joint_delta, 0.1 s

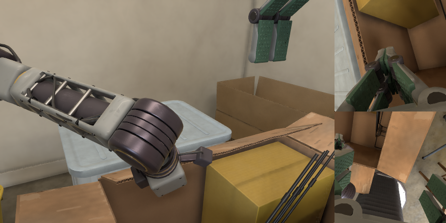R joints 80 8 -60 80 74 -115 66, 573 41 832, 0 0 -100, 0 -100 0, 112. L joints 45 48 -71 115 21 -100 53, 537 263 556, 42 45 -79, 0 -87 -50, 0. Torso joints 73. Camera 332 -100 881, 44 82 -37, 89 -46 2

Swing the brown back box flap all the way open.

L501499501502501497499500
